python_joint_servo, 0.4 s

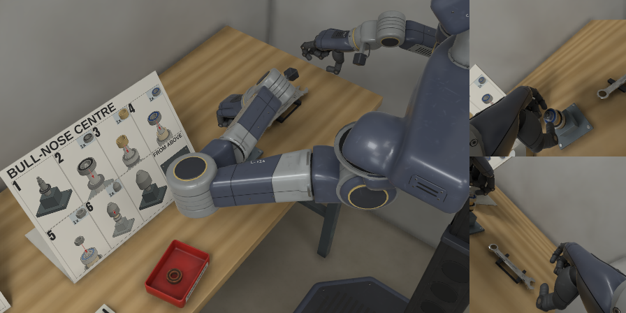R joints 90 55 -93 134 34 -66 29, 427 -239 152, 27 -2 -96, 95 18 27, 28, tips 16 17 107, 16 77 107, 6 43 74, -10 40 66, -21 39 60. L joints 30 79 -94 110 42 -81 79, 474 53 116, 0 -1 -100, -100 6 0, 16, tips 17 -25 107, 17 -69 108, 6 -43 74, -10 -40 66, -22 -39 59. Torso joints 635. Base. Camera -100 815 1077, 41 -53 -75, -79 -61 0
right.servo_j([1.570, 0.968, -1.624, 2.332, 0.588, -1.151, 0.501])
right.gripper.move(0.028)
right.move_thumb(0.016, 0.017, 0.107)
right.move_index(0.016, 0.077, 0.107)
right.move_middle(0.006, 0.043, 0.074)
right.move_ring(-0.010, 0.040, 0.066)
right.move_little(-0.021, 0.039, 0.060)
left.servo_j([0.530, 1.382, -1.642, 1.911, 0.739, -1.413, 1.380])
left.gripper.move(0.016)
left.move_thumb(0.017, -0.025, 0.107)
left.move_index(0.017, -0.069, 0.108)
left.move_middle(0.006, -0.043, 0.074)
left.move_ring(-0.010, -0.040, 0.066)
left.move_little(-0.022, -0.039, 0.059)
torso.move(0.635)
base.move(0.000, 0.000, 0.000)

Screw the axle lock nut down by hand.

right.servo_j([1.572, 0.967, -1.626, 2.333, 0.587, -1.150, 0.500])
right.move_little(-0.021, 0.039, 0.059)
left.servo_j([0.238, 1.376, -1.596, 1.711, 0.802, -1.892, 2.027])
left.move_middle(0.006, -0.044, 0.074)
left.move_little(-0.021, -0.039, 0.059)
